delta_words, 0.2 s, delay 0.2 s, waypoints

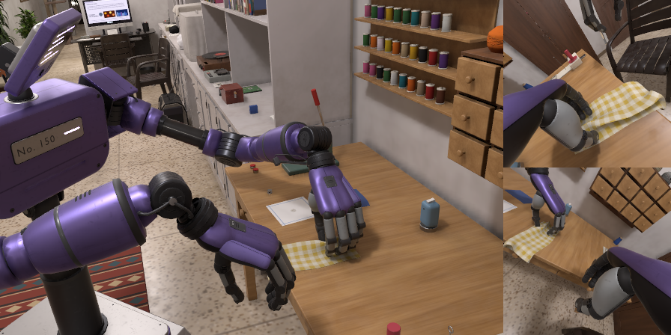R -54 713 840, 0 100 0, 100 0 9, 50, tips 26 44 217, 37 120 219, 7 120 219, -22 121 213, -48 125 191. L 170 833 1189, 0 100 -1, -25 1 97, 50, tips 26 -44 218, 37 -120 219, 7 -120 219, -22 -121 213, -48 -124 191. Camera 860, -4 42 91, 100 9 0

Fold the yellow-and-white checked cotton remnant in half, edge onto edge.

R right 1 tipaway 0 open 1t500500501m500500500r500500499l500500500 L down 1 open 29t500520499i499481500m500484500r500484500l500485500
